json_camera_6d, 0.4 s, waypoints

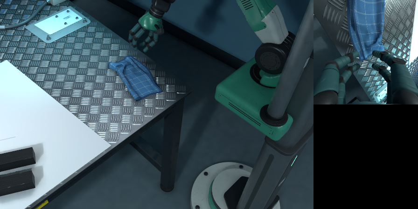R -73 -242 1464, -44 73 52, -78 -3 -63, 31, tips 18 -23 146, 18 23 146, -18 23 147, -18 -23 147. Camera 1827, 2 -66 -75
{"arm": {"position": [-0.073, -0.242, 1.464], "rotation": [0.446, 0.683, -0.578, -0.777, -0.026, -0.629], "gripper": 0.031, "thumb": [0.018, -0.023, 0.146], "index": [0.018, 0.023, 0.146], "middle": [-0.018, 0.023, 0.147], "ring": [-0.018, -0.023, 0.147]}}

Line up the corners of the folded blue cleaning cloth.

{"arm": {"position": [-0.071, -0.235, 1.458], "rotation": [0.446, 0.681, -0.581, -0.792, -0.003, -0.611], "gripper": 0.030, "thumb": [0.018, -0.021, 0.146], "index": [0.018, 0.021, 0.146], "middle": [-0.018, 0.021, 0.147], "ring": [-0.018, -0.021, 0.147]}}
